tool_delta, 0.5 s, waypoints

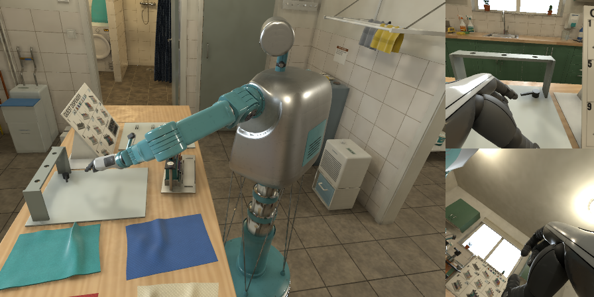R 132 536 1395, -84 37 -40, -34 -93 -16, 22, tips 17 21 106, 17 72 108, 6 44 74. L -432 653 925, -40 71 59, 86 5 52, 71, tips 15 12 123, 15 -104 124, 6 -43 74. Base. Camera 740, 4 49 87, 100 -8 0

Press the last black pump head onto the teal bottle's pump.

R500500500500500500501t500500500i500500500m500500500 L498464518502501502488t500490501i500511501m500500501 B500500500
